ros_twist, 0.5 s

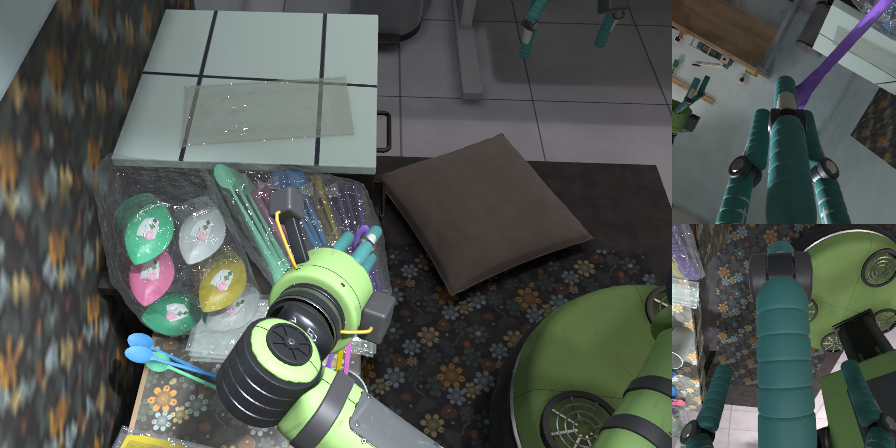R 409 59 396, 0 0 -100, 0 -100 0, 102. L 361 435 342, 39 -81 -44, 27 56 -78, 24. Camera 85 719 888, 46 -41 -79, -67 -74 0

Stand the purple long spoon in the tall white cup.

right_twist: {linear: {x: 0.000, y: 0.000, z: 0.000}, angular: {x: 0.00, y: 0.00, z: 0.00}}
right_gripper: {position: 0.102}
left_twist: {linear: {x: -0.003, y: 0.005, z: 0.001}, angular: {x: -0.05, y: 0.03, z: 0.05}}
left_gripper: {position: 0.001}
